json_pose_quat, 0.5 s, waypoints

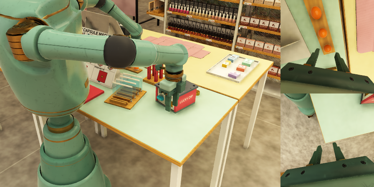R 507 -130 223, 0 0 -100, 61 80 0, 37. L 320 598 66, 0 0 -100, 89 45 0, 51. Base. Camera 437 -1048 831, -5 85 -52, 100 5 0
{"right": {"position": [0.507, -0.130, 0.223], "rotation": [0.001, 0.319, 0.948, -0.001], "gripper": 0.037}, "left": {"position": [0.320, 0.598, 0.066], "rotation": [0.002, 0.522, 0.853, -0.001], "gripper": 0.051}, "base": [0.000, 0.000, 0.000]}

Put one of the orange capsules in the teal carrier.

{"right": {"position": [0.507, -0.131, 0.222]}, "left": {"position": [0.321, 0.597, 0.030], "rotation": [0.002, 0.523, 0.853, -0.001]}, "base": [0.000, 0.000, -0.001]}
